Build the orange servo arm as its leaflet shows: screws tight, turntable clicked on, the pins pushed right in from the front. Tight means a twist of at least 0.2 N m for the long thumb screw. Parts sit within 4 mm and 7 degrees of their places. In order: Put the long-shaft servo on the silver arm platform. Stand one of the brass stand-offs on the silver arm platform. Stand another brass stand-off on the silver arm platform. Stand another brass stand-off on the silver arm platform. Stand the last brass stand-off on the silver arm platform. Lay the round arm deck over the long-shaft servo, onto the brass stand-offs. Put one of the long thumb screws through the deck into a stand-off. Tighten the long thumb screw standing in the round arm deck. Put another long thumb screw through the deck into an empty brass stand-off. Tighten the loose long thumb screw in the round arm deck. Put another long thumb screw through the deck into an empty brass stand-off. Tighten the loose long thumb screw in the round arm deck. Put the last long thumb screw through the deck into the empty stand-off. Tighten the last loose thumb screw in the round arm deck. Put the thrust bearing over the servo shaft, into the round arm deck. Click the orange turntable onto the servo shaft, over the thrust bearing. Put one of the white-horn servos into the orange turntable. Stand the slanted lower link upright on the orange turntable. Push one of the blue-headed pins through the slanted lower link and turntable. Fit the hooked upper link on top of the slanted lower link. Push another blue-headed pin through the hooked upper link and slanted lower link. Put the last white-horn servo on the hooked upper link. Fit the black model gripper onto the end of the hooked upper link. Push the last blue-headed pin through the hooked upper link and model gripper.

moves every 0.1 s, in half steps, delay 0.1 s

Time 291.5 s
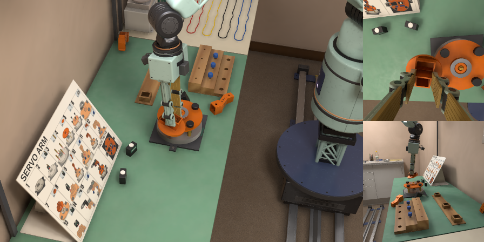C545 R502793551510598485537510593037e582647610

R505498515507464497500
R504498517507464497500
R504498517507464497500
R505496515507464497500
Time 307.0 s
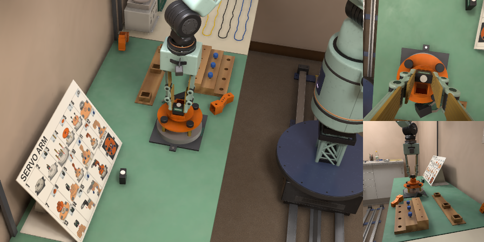C545 R507797568500600500402500522039e588640613

R501514498
R500514500
R500510500
hold
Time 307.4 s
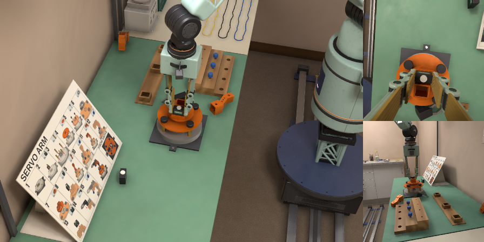C545 R507800568500600500402500522039e587641612

hold
R503504499500500500514
R503504499500500500513
hold
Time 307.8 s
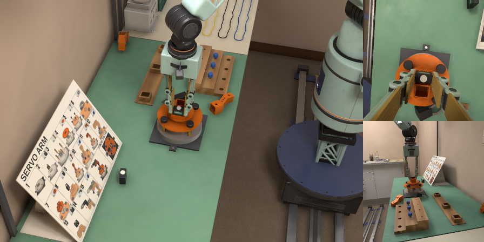C545 R507800568499600500402499522039e588640612

R500502500
hold
hold
hold
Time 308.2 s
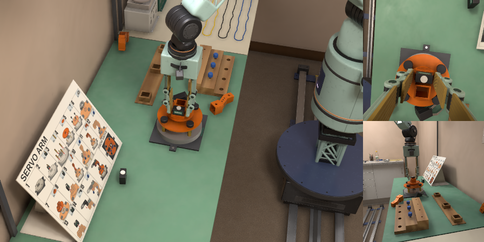C545 R507800568500600500402500522052e587641612

R502492501
R502482501
R502468501
R503460502501502498500
R511460509502506497500
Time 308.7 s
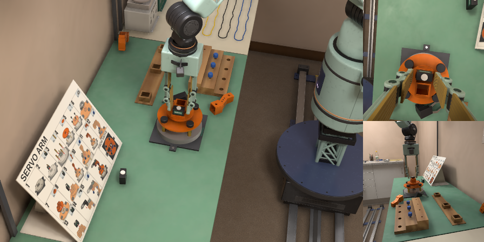C545 R508795568499600500402500522052e590638613

R518466516505514496506
R527482525508522495500
R536500533509528494500
R540514538510530492500
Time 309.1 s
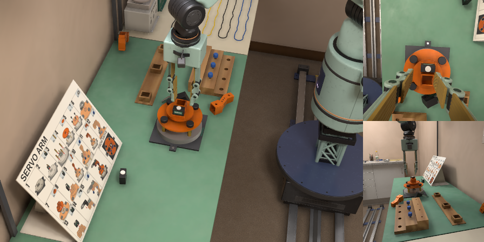C545 R513790572502600503406501534056e594634615

R542516539513532491500
R542518539513532491500
R542516539513532491500
R543516540513534491500
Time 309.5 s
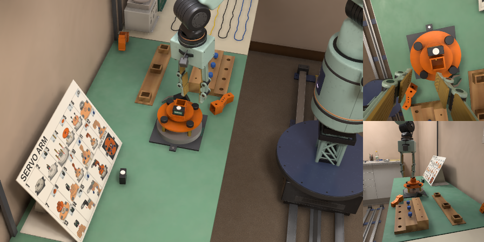C545 R522793581509599509417502556058e594634616

R543516537513534491500
R542516539511532490500
R539518539511532490500
R537526538510528492500
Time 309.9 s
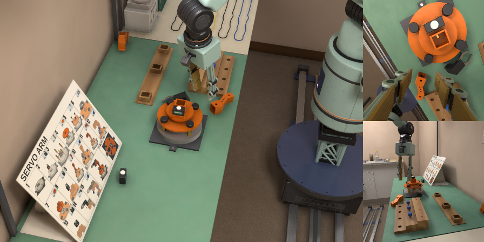C545 R531797589517598514434501575058e593634618

R536534533509522494500
R529542526508514495500
R523548520505508496500
R517552514
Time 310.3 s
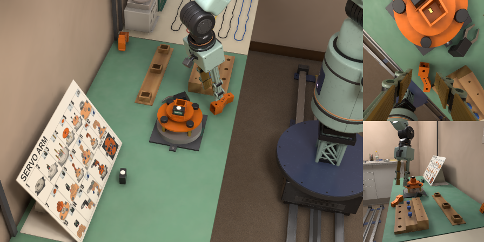C545 R538805596522596516446498584058e589637618

R514548511
R508532505
R505518503
R502508501
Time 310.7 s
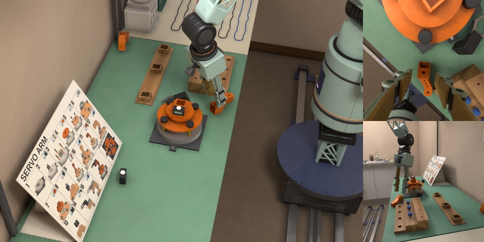C545 R541814598524596516447499585058e586640616

hold
hold
R498510499
R497526498500498500500
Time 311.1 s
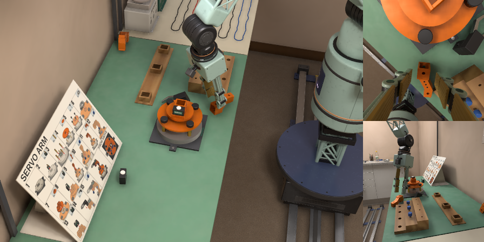C545 R541814598523596516447498585058e585641616

R500542500500496500500
R507548504
R508540505
R505524503
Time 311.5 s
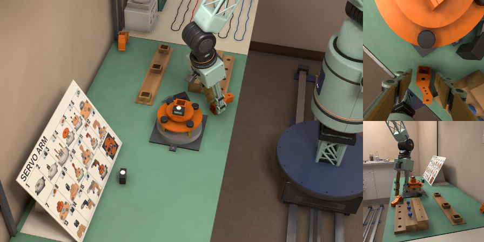C545 R541824598524596517445499584058e581646614

R503510499
hold
R502500501
R501498503500500500464
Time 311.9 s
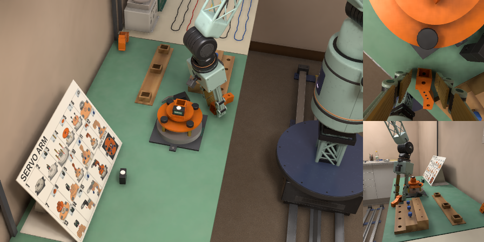C545 R542826598523596517445498584058e580646613

R500500500
hold
hold
hold
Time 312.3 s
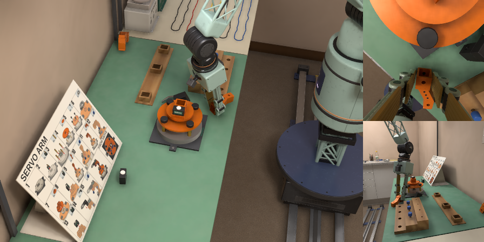C545 R542826598523596517445498584034e580646613

hold
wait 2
R500492500
R502482501
R500462500
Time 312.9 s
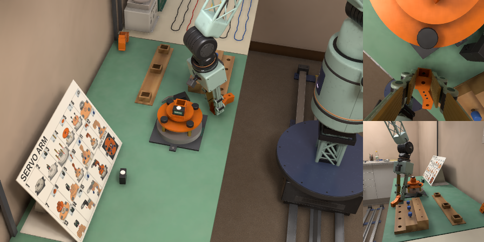C545 R542825598523596517445499584033e581645614

R497446498500498500500
R493428488500496500500
R490422479501492498500
R488420464502486497500
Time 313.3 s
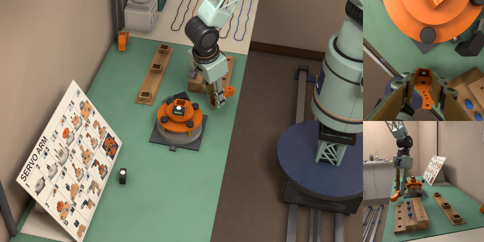C545 R541812597521596516444499583033e589637616

R486428448501482498500
R481444433501476498500
R476464423501472498500
R471486412501468498500
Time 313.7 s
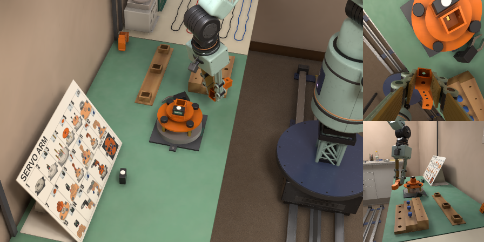C545 R537798585519596520431499573033e595636610

R468498406500466500500
R467504400499464502500
R467502400499464502500
R469502401498464503500
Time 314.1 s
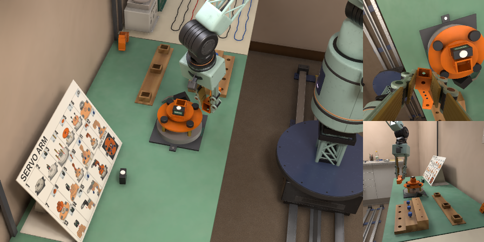C545 R530797564515596526415499553033e593644596

R471502405497464501500
R469502404497464501500
R467504403496464502500
R471508405498466503500
